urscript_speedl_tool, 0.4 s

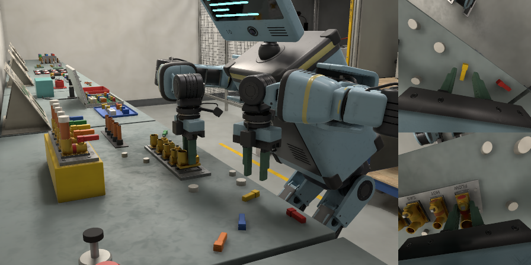R -32 361 1106, 0 100 0, 41 0 -91, 23. L 134 347 939, -1 100 0, 71 0 -70, 37. Base. Camera 408, 0 25 97, 100 1 0

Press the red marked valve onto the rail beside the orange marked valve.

speedl(in_tool([0.002, -0.002, 0.009, 0.00, -0.01, 0.01]), a=5) # right
rq_move(255) # right
speedl(in_tool([0.000, 0.000, 0.000, 0.00, 0.00, 0.00]), a=5) # left
rq_move(170) # left
set_base([0.000, 0.000, 0.000])
